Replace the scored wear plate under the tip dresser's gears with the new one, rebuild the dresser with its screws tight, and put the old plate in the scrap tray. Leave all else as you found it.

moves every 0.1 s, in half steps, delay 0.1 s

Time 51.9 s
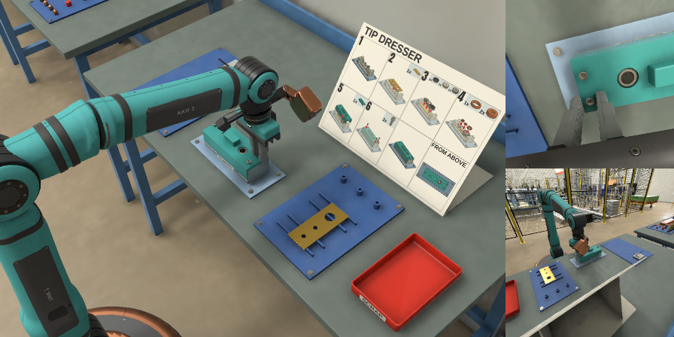C546 R489738490500600500438499579018

hold
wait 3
R487498493500500500494
R479498493
R484498503
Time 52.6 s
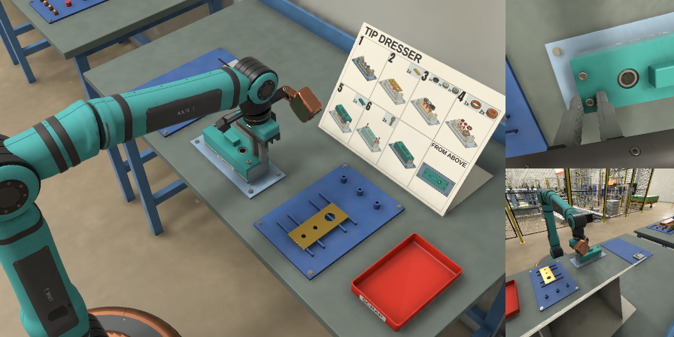C546 R489738490500600500438500579014

R500498517
R518498521
R530498517
R522498499
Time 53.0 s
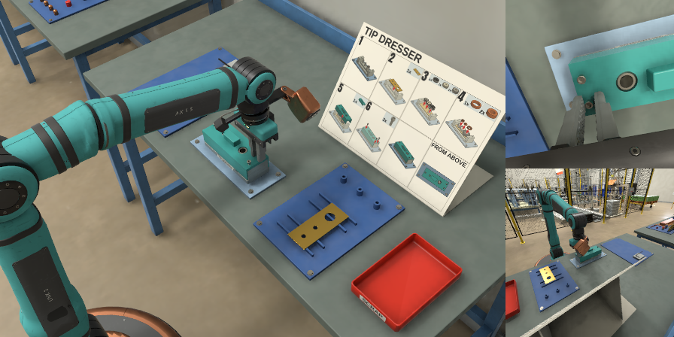C546 R489738490500600500438500579013

R507498481
R483496471
R467496474
R470496489
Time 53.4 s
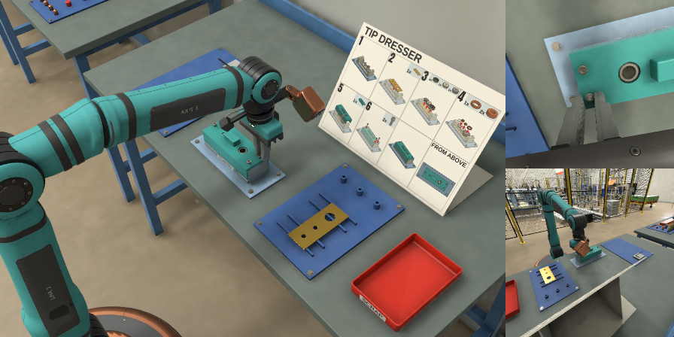C546 R491738490499600501438499578013

R480498508
R504498525
R524498528
R528498516
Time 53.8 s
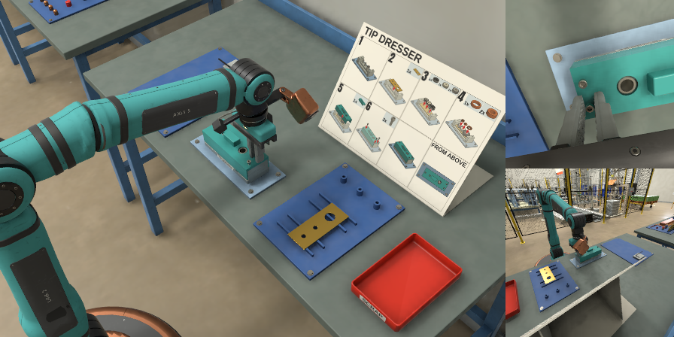C546 R488738489500600500438500579013

R522498497
R501498479
R480496467
R468496476
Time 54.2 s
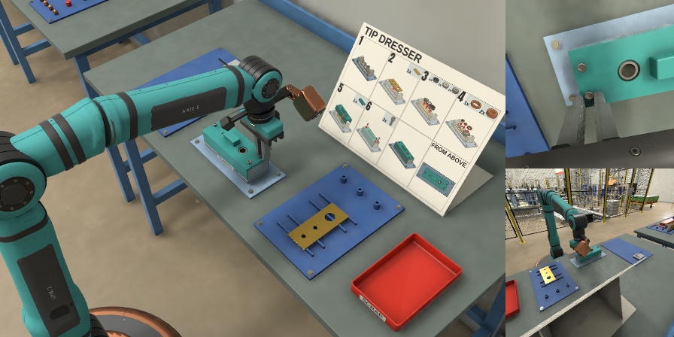C546 R491738491499600500438499579013

R469496491
R487498512
R507498528
R525498526
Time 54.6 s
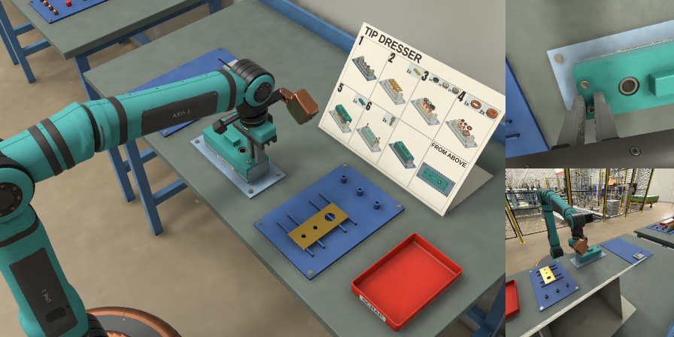C546 R487738489500600501438499579012

R531498515
R517500495
R500498477
R477496469
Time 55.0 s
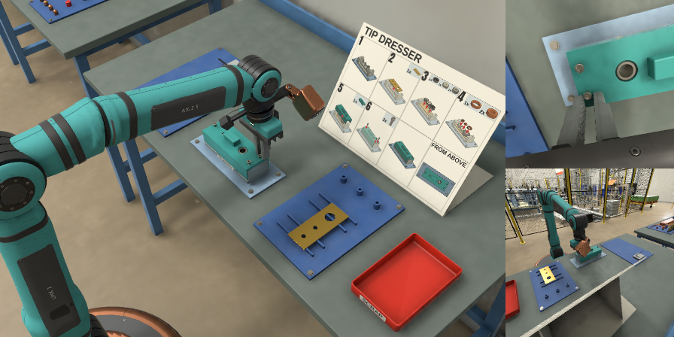C546 R492738492500600500438500579012

R466496475
R472496495
R487498514
R510498527498500499500
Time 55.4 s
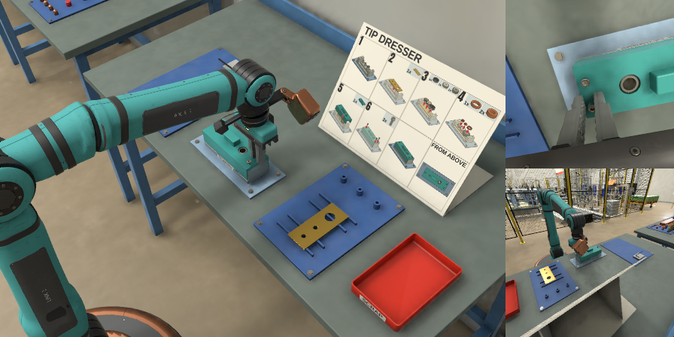C546 R488738488500600501438499579012

R527498526
R528498512
R517498493
R496498475
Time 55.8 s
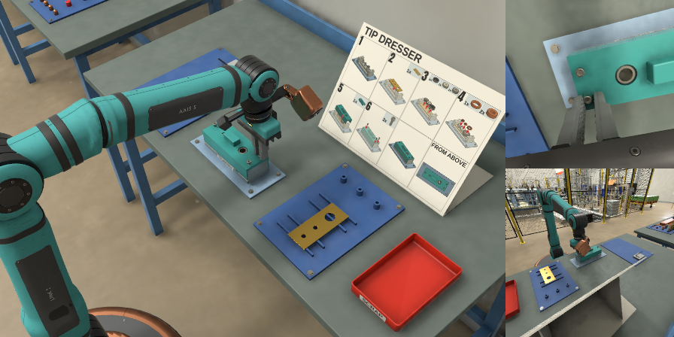C546 R491738491500600500438500579012

R475496468
R467496478
R472498496
R490498516
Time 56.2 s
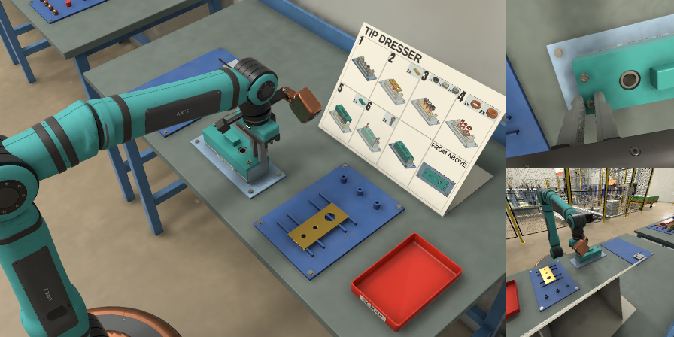C546 R489738489500600501438499579013

R511498529
R527498524
R530498512
R514500490
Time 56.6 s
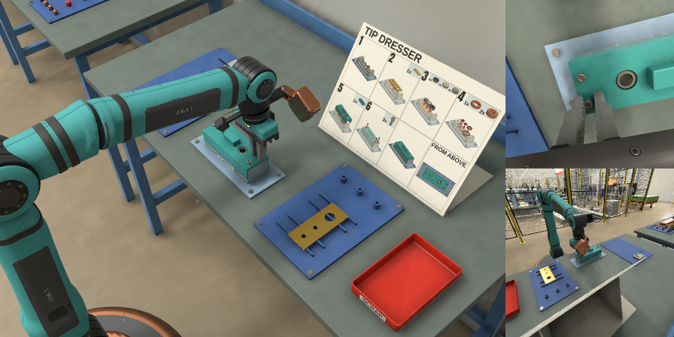C546 R490738491500600500438500579013

R495498473
R475496470
R466496477
R481498493
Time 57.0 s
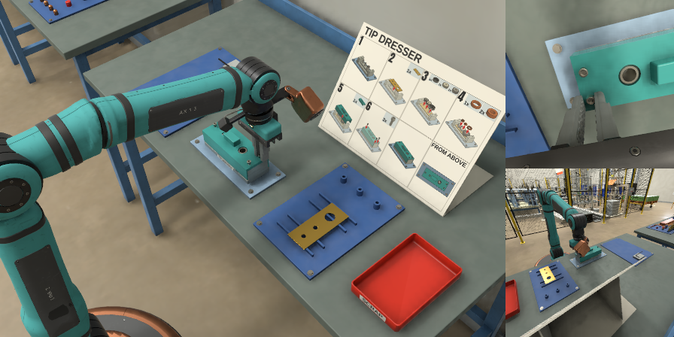C546 R490738490500600500438499579013

R502498507498500499503
R512498513
R509498510
hold
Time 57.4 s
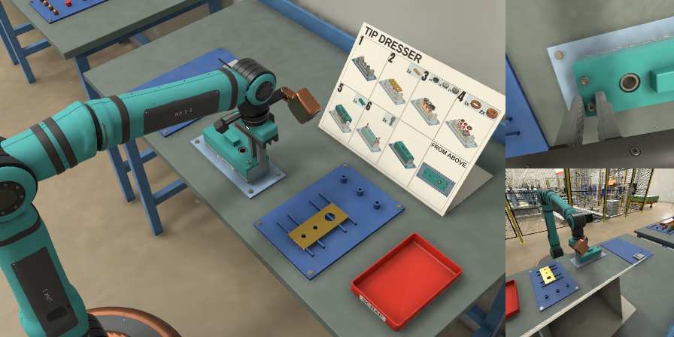C546 R489738489500600500438500579016

hold
hold
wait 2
R487498495500500500497
R479498493
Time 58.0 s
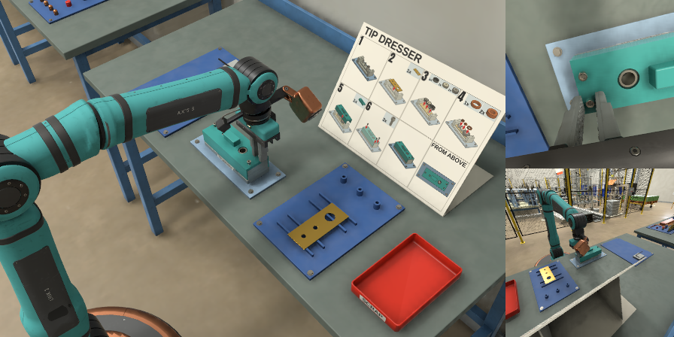C546 R489738490500600500438500579016

R484498503
R498496516
R517496523
R528496518
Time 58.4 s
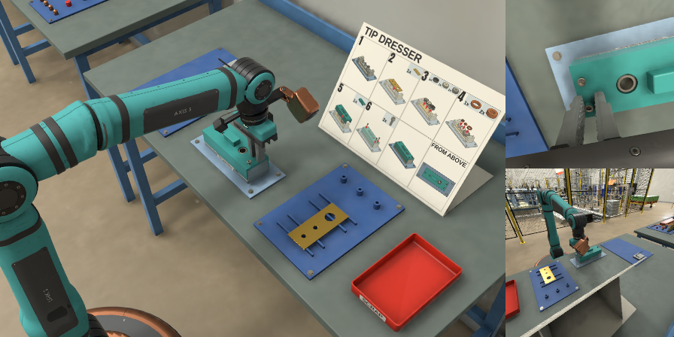C546 R488738490500600499438501579014

R523498502
R508498484
R486496472
R469496472
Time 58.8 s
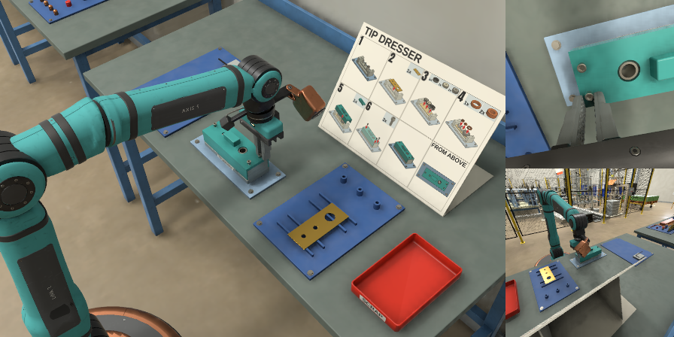C546 R491738491500600500438500579014

R469496485
R475498504
R497498522
R517498529
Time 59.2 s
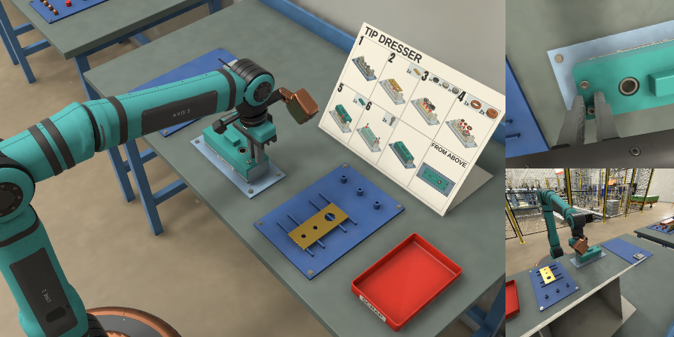C546 R487738489500600500438500579013

R528498523
R527498507
R511498487
R493498472
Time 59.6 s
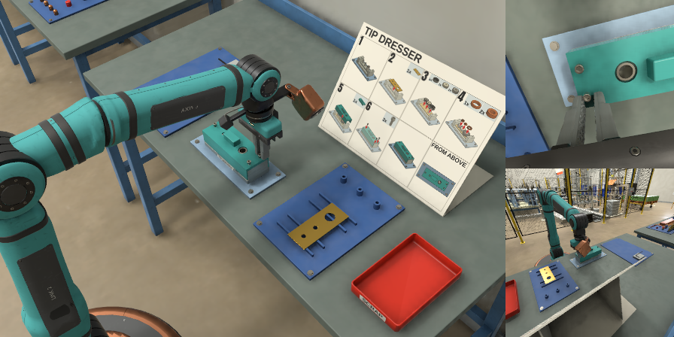C546 R491738492500600499438500579013

R474496472
R467496480501500498503
R483496494
R501498509
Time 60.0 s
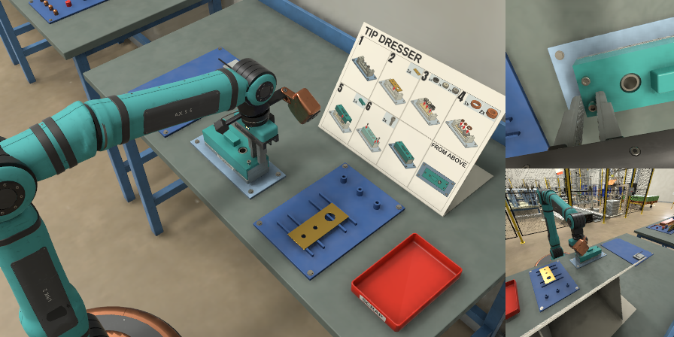C546 R488738488500600500438500579017

R510498514
hold
hold
R500498500
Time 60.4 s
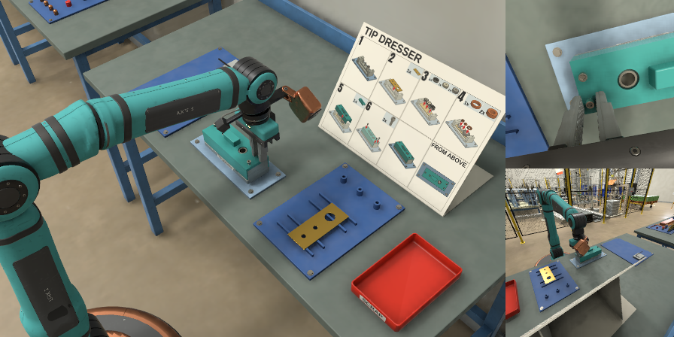C546 R489738490500600500438500579017

hold
hold
R498498499
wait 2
R498498499500476500483
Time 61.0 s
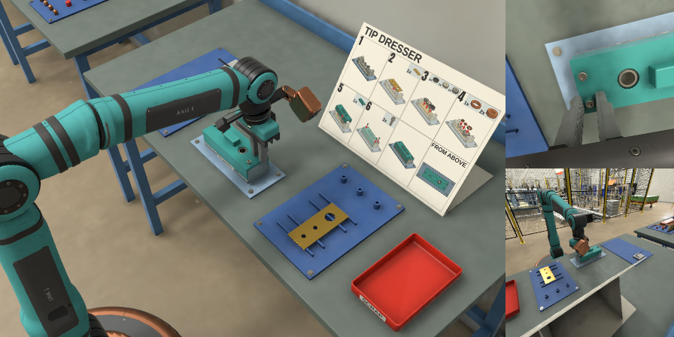C546 R489738490500600500438500579017

R498498499500448500500
R498496499500410500500
R498496499500382500500
R498496499500362500500
